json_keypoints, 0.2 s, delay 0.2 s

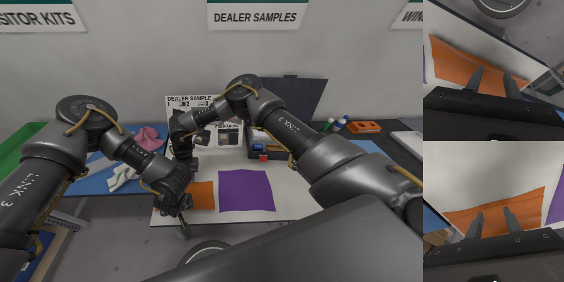R 459 -7 46, -19 7 -98, -33 -94 0, 44. L 341 42 43, 20 -1 -98, 2 100 -1, 44. Base. Head -17 48. Camera 126 -23 663, 64 -20 -75, -29 -96 0
{"right": {"points": [482.3, -15.0, 163.5, 469.7, 23.6, 46.1, 448.6, -37.1, 46.0]}, "left": {"points": [317.0, 43.1, 160.9, 341.8, 73.7, 43.1, 340.7, 9.4, 43.7]}, "base": [0.0, 0.0, 0.000], "head": [-0.298, 0.841]}

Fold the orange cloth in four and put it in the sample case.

{"right": {"points": [483.4, -8.5, 161.2, 468.8, 29.6, 43.9, 450.3, -31.9, 43.8]}, "left": {"points": [323.6, 40.2, 158.6, 356.3, 63.9, 41.1, 338.0, 2.3, 41.2]}, "head": [-0.296, 0.841]}
